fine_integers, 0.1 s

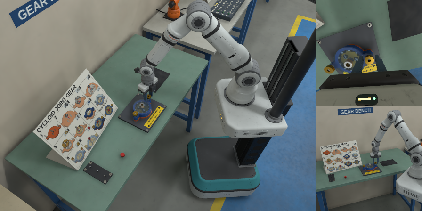R 548 -73 73, 0 0 -100, -71 -71 0, 35. Base. Camera 542 897 1199, -3 -62 -78, -100 6 0
54778,-7308,7349,-29000,12060,-22,3495,0,0,0

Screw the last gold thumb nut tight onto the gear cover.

54773,-7307,7345,-31153,3961,-14,3495,0,0,-1
